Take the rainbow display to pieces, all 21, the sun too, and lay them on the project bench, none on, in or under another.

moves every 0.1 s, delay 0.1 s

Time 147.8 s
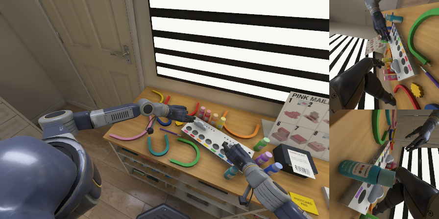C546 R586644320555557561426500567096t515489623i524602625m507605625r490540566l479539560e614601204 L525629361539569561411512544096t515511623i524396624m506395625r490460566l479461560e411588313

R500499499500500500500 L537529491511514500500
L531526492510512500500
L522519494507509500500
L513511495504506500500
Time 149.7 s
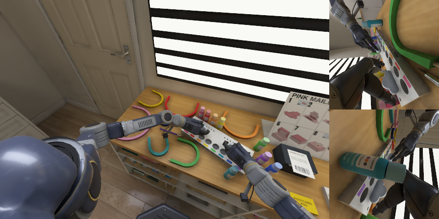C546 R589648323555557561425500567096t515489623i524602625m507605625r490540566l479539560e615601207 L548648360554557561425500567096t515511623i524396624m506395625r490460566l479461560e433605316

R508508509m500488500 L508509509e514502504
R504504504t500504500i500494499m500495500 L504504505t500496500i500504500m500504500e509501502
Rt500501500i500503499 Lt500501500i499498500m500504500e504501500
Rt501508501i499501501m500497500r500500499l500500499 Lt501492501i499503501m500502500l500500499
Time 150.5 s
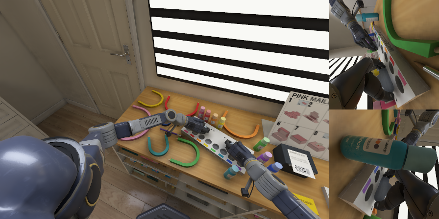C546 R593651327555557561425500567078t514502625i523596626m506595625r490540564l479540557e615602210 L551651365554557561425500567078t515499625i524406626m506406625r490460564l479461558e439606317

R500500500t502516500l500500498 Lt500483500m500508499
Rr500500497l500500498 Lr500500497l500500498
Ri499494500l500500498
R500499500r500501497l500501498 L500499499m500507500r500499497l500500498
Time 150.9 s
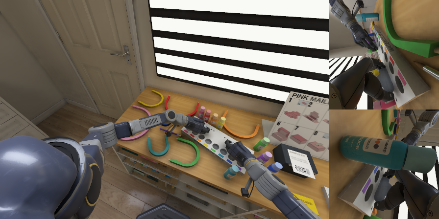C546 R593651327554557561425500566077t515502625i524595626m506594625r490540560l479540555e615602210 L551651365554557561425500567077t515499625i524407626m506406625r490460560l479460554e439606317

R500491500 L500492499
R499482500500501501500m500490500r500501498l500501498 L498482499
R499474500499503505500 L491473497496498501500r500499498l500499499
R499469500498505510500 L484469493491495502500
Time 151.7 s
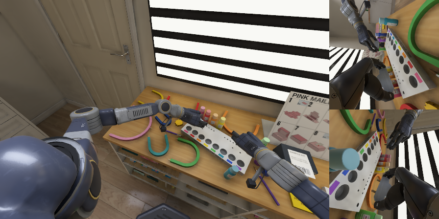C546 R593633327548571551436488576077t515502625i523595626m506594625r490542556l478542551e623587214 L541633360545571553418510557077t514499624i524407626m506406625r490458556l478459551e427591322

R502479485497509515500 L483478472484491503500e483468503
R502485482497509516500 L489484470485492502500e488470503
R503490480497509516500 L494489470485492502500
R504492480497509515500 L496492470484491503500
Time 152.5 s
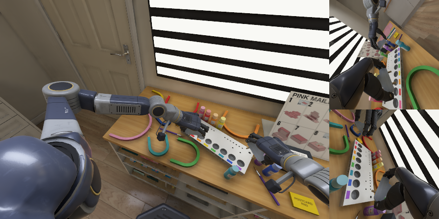C546 R595624310520593532469475592077t515502625i523595626m506594625r490542556l478542551e624574200 L533623333529593523406523526077t514499624i524407626m506406625r490458556l478459551e418565325

R504501473496509515500e493482475 L502500460484491503500e508493505
R504503475496509515500 L503502463484491503500e508501505
R504505478497509516500 L504503468484491503500
R503507480497509516500 L505505471484491502500
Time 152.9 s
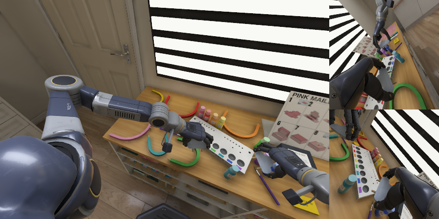C546 R597624299501597526488475596077t515502625i523595626m506594625r490542556l478542551e621566188 L534623316523597504403523507077t514499624i524407626m506406625r490458556l478459551e422561327

R504509481496509515500 L505507474483491502500
R503513482496509515500 L507510477483491503500
R503518485496509516500e495502492 L511516481484491503500
R503522488496509516500e495512494 L514522484484492503500
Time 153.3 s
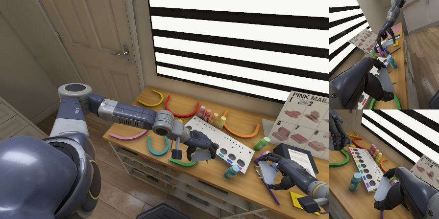C546 R598629291482596521507480598077t515502625i523595626m506594625r490542556l478542551e618562182 L538627305520596482402519489077t514499624i524407626m506406625r490458556l478459551e425569328

R502525493497509516500t499516500i500495501r500501499e495522496 L517527492484492503500
R501528496497509516500e495528498 L520532501484491503500
R501530498496509515500e495530501 L522534507485491503500
R501530499496509515500e495528502 L522535510485491502500
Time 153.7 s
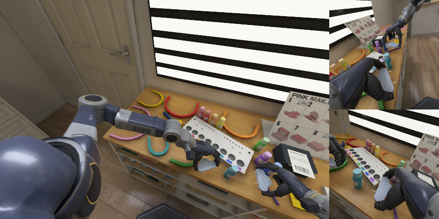C546 R598642288462590520524489596077t514502625i524595626m506594625r490543556l478542551e615571179 L546640302520590462404509473077t514499624i524407626m506406625r490458556l478459551e433581329

R501530498497509514500e493528503 L519533510486492502500
R501528498498507512500e492527502 L515530508489493502500
R500524499498504507500e494522504 L508524504494496501500
R499519499t500512501i500496501m500493500e496515504 L502519501t501487500i500506500m500506500r500499500
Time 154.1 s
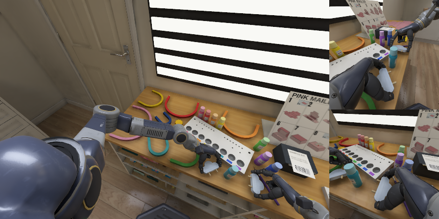C546 R598654288447582521536500593077t514502625i524595626m506594625r490543556l478542551e612584180 L554654305522582447408500462077t514499624i524407626m506406625r490458556l478459551e442592327

R499510499t500504500i500499500m500497500e498508503 L499511500t500496500i500502500m500502500
R500504500t500499500i500501500m500501500e499504501 L498504500t500501500i500499500m500499500r500501500
Rt500498500i500503500m500502500e501501502 Lt500502500i500498500m500498500r500501500
R499501500500500500500t500497500i500504500m499504500 L499501500t500503500i500497500m499497500
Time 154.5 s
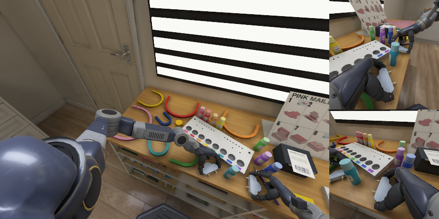C546 R598658288447582521537500593080t514500624i524596626m507594625r490543556l478542551e611588181 L554658306522582447408500461081t514501624i524405626m507405625r490458556l478459551e443596325

Rt500497500i500504500m499505500 Lt500503500i500496500m499495500
Ri500501500m499506500 Lt501504500m499494500r500500503l500500503
Ri500499500m499506501 Lm499493500r500501503l500501503
Rm498505501 Li499499500r500501507l501502506
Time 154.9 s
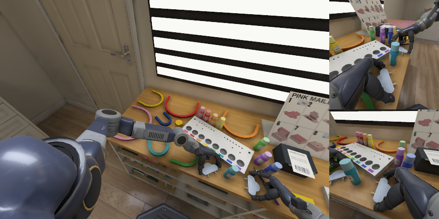C546 R598658288446582522537500593087t514496624i524599626m507597625r490543556l478542551e610589181 L554658306522582447408500461089t514505624i524401625m507402625r490458558l478459553e443596325

Rm498505501e499502500 Lm499496501r500500504l501501503
Re494509498 Lm498497501r500500503l500500503
Re491513498 Lr500500502l500500502
R500495499 L500496500r500500502
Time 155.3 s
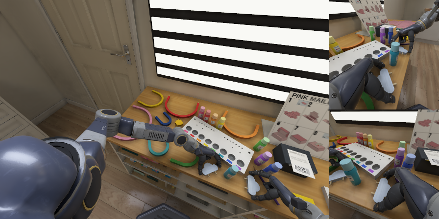C546 R598658289447582522537499593088t514496624i524598626m507600626r490543556l478542551e609591180 L554658306523582447408501461092t515506624i524400625m507399626r490459563l478460557e443596325

R500486499m498503500e506488499 L500488500r500500502
R506475497498500498500t500499501m499500500r500499502l500499501e512475498 L500477499501498501500m500501500r500500502l501500501
R513466494498500495500t501498500m501498499r500498506l501498505e512468495 L499468498502496502500m501502499
R519460491497500492500i500501500r500499504l500499503 L496461498503494503500m501502499
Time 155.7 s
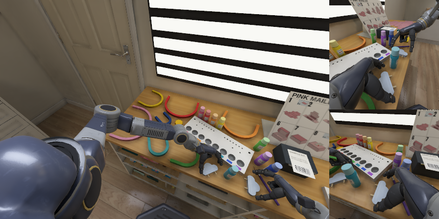C546 R600651287448583520537501593090t514495625i524598626m505602626r490542557l478542552e609587178 L554652306523583449409500459092t515506624i523400625m505398626r490459565l479460559e443592327

R523456489496500490500m501498500r500499503l501498505 L494455500504493504500m501501500l500501501
R522452490496500490500r500499505l501499504 L492451502505491505500m500501500
R516449492496500490500e504453497 L491451502506490506500
R502450499496500490500r500500504l500500502e506447503 L491453502505491506500e500483504
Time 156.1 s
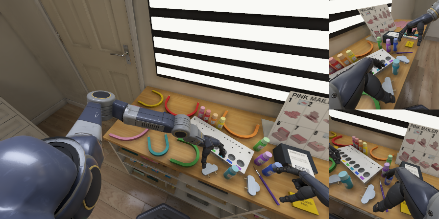C546 R610632283461591516538500593090t515494624i524599626m506600625r490540563l479539558e613570175 L552632307522588457414497449091t515506624i523400625m506400625r490459566l479461560e441579332

R485453506495500490500 L491455501504492505500e503467506
R477464509496499492500l500500501 L492463501503493504500
R479476508498499494500 L495473500503495503500
R487487505499500497500 L497486499
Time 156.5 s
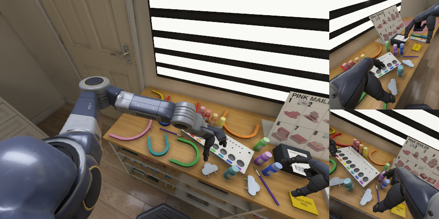C546 R606615285474596510537501593090t515494624i524599626m506600626r490540566l478539559e615547179 L549615308521592466421495438091t515506624i523400625m506400625r490459566l479461560e442566334

L499494499
L499499499500500500500
R499500499 L499500499
hold
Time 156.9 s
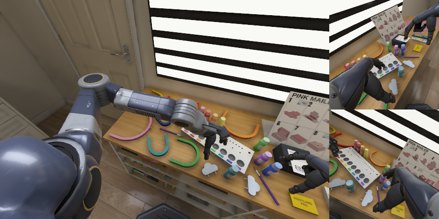C546 R604613286476597509537501593090t515494624i524599626m506600626r490540566l478539559e615543181 L548612308520592466422494438091t515506624i523400625m506400625r490459566l479461560e442564334

hold
hold
hold
hold
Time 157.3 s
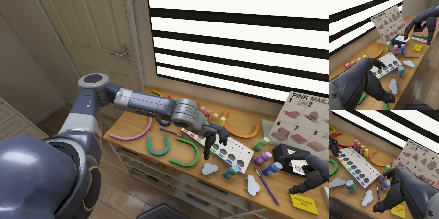C546 R604613286476597509537500593090t515494624i524599626m506600626r490540566l478539559e615543181 L548613308520592466422494438091t515506624i523400625m506400625r490459566l479461560e442564334

hold
hold
hold
hold
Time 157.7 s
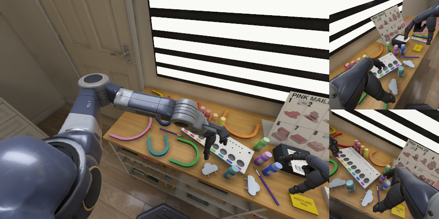C546 R604613286475597509537500593090t515494624i524599626m506600626r490540566l478539559e615543181 L548613308520592466422494438091t515506624i523400625m506400625r490459566l479461560e442564334

done
